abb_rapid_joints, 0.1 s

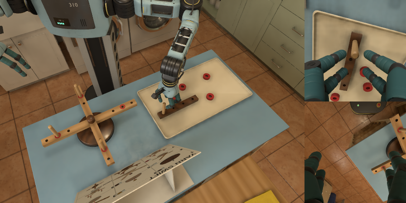R joints 93 43 -64 109 -78 115 160, 411 -157 1106, 0 0 -100, 0 100 0, 112, tips 19 -66 131, 19 66 131, -19 66 131, -19 -66 131. L joints 78 93 -86 112 88 -82 64, 381 440 907, 0 -1 -100, -70 -71 1, 28, tips 19 22 130, 19 -23 131, -19 -22 131, -19 22 131. Torso joints 683. Base. Camera 903 401 1689, -55 -3 -83, -6 100 1
T_ROB_R: MoveAbsJ [92.6,42.8,-64.2,109.4,-78.3,115.2,159.6], vmax, fine, tool0;
T_ROB_R: g_MoveTo 111.7;
T_ROB_R: Set_thumb [18.6,-65.9,131.2];
T_ROB_R: Set_index [18.6,65.7,131.2];
T_ROB_R: Set_middle [-18.6,65.7,131.2];
T_ROB_R: Set_ring [-18.6,-65.7,131.2];
T_ROB_L: MoveAbsJ [77.8,92.8,-85.7,111.6,87.9,-82.4,64.3], vmax, fine, tool0;
T_ROB_L: g_MoveTo 28.4;
T_ROB_L: Set_thumb [18.5,21.9,130.5];
T_ROB_L: Set_index [18.6,-22.7,130.7];
T_ROB_L: Set_middle [-18.6,-21.7,130.6];
T_ROB_L: Set_ring [-18.6,21.6,130.9];
Set_torso [682.6];
Set_base [0.0,0.0,0.0];

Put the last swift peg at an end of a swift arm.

T_ROB_L: MoveAbsJ [75.2,92.0,-87.8,110.7,86.1,-77.8,64.5], vmax, fine, tool0;
T_ROB_L: g_MoveTo 28.0;
T_ROB_L: Set_thumb [18.5,21.8,130.4];
T_ROB_L: Set_index [18.6,-22.4,130.7];
T_ROB_L: Set_middle [-18.6,-21.9,130.6];
T_ROB_L: Set_ring [-18.6,21.2,130.8];
